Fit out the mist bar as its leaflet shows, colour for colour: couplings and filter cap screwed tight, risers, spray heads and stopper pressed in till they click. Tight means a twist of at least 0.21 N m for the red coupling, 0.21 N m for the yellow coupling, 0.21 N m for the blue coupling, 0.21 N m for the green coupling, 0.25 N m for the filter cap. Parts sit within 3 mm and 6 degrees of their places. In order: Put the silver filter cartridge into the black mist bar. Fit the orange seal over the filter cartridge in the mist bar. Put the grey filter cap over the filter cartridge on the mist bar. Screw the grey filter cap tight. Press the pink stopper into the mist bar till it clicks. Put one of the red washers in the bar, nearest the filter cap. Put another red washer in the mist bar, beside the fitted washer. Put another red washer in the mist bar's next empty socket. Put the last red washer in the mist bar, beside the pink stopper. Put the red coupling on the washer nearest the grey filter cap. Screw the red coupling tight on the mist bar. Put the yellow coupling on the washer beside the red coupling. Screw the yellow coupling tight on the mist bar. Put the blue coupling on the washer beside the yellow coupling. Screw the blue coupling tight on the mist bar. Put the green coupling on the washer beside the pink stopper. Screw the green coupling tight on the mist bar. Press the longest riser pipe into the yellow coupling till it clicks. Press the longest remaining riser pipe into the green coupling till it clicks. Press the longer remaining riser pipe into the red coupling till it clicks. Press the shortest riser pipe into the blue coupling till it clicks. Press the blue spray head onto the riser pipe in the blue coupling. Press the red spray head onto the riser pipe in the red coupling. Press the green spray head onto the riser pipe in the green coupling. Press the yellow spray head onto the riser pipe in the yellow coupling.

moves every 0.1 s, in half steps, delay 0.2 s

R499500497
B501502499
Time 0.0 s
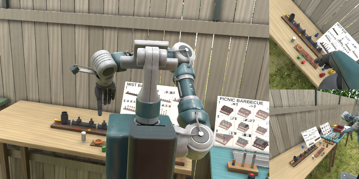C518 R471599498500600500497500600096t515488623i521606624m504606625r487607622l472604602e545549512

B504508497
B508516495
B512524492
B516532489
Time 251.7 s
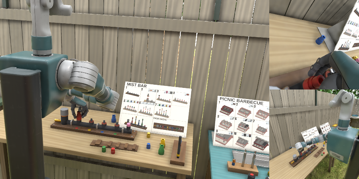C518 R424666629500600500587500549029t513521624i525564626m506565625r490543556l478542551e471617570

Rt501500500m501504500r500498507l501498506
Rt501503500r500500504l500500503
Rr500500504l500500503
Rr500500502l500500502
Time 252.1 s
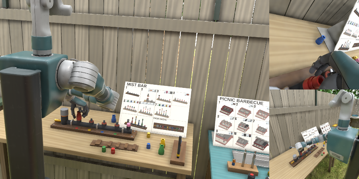C518 R424666629500600500587500549039t515518624i524572626m506572625r490541561l478540555e471617570

Rt500501500r500500502
Rt500501500r500499502l501499502
hold
hold
Rr500500501
R499500497
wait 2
R496498494500488500500e513492502
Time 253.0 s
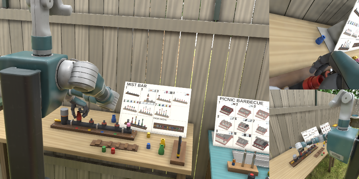C518 R424667629500600500587500549037t515521624i524573626m507572625r490540566l479539559e471617570

R496496491500472500500e530488499
R497496492500450500500e549484496
R497498496500430500500e564480489
R498498499500414500500e578472483
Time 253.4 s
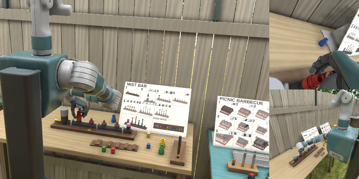C518 R424666628500600500580500560036t515521624i524573626m507572625r490540566l479539559e474616570

R499498497500404500500e584466480
R499498497499400502500e585462478
R497500496499400502500e579458477
R496498498499398502500e566452480
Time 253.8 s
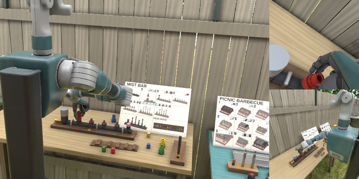C518 R424666628501600500529500596036t515521624i524573626m507572625r490540566l479539559e489610567

R496498498499400502500e554448487
R497498501501408503500e537444498
R497500501501416503500e521432513
R497498501501424503500
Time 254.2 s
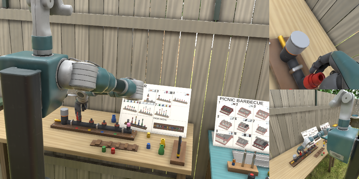C518 R424666627501600499459501591036t515521624i524573626m507572625r490540566l479539559e502601564

R499496502500432500500
R499496502500438500500
R499496502499438502500
R496498498499432502500e482548500
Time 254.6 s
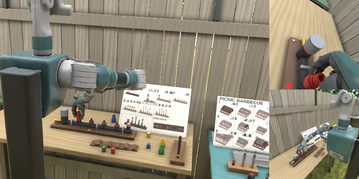C518 R424666628501600500419501558036t515521624i524573626m507572625r490540566l479539559e504589567

R496500498501428503500e471566499
R497500496500420500500
R496500498500410500500
R495500497500402500500
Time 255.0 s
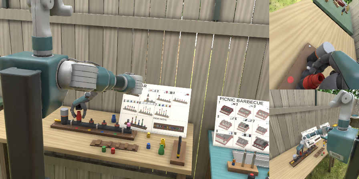C518 R424666628500600500401500514036t515521624i524573626m507572625r490540566l479539559e501595568

R496500498500398500500
R498498499501408498500
R498498499501430498500e418484535
R499498497501456498500
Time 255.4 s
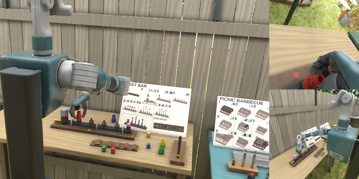C518 R423666628499600500415499448036t515521624i524573626m507572625r490540566l479539559e485599575

R501498498501480498500
hold
hold
hold
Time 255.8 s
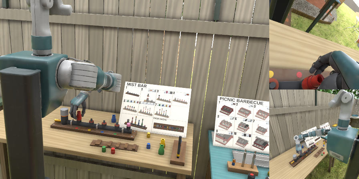C518 R423666628499600500432499427036t515521624i524573626m507572625r490540566l479539559e474597580

Rt500505500i500494500m500495500
hold
Ri500494500m500495500
Rt500499500i500494500m500495500
Ri500494500m500495500
